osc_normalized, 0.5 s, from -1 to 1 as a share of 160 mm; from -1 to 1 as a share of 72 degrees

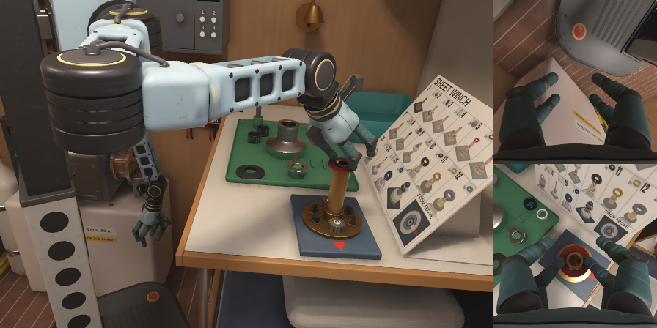R 415 -431 1061, 64 9 -76, 14 -99 1, 60, tips 19 -38 131, 19 38 131, -19 23 133, -19 -24 133. L 159 202 464, -20 2 -98, -90 -40 17, 46, tips 19 31 131, 19 -31 131, -19 -31 131, -19 31 131. Base. Camera -74 -879 1358, 45 76 -47, 87 -48 5

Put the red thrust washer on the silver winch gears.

[0.002, 0.002, -0.331, 0.000, 0.000, 0.000, -0.07, 0.000, 0.000, 0.000, 0.000, 0.000, 0.000, 0.000, 0.000, 0.000, 0.000, 0.000, 0.000, 0.000, 0.000, 0.000, 0.000, 0.000, 0.000, 0.17, 0.000, 0.000, 0.000, 0.000, 0.000, 0.000, 0.000, 0.000, 0.000, 0.000, 0.000, 0.000, 0.000, 0.000, 0.000]
